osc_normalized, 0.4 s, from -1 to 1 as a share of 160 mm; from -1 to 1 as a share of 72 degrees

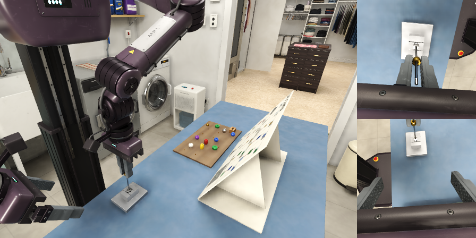R 326 -224 162, 0 67 -74, 100 0 0, 110. L 325 -50 107, -1 0 -100, -100 0 1, 13. Base. Camera 704 -319 510, -52 72 -47, 81 58 0

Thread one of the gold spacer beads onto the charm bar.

[0.000, 0.000, 0.000, 0.000, 0.000, 0.000, -1.00, -0.002, 0.002, -0.096, 0.000, 0.000, 0.000, 0.82, 0.000, 0.000, 0.000]
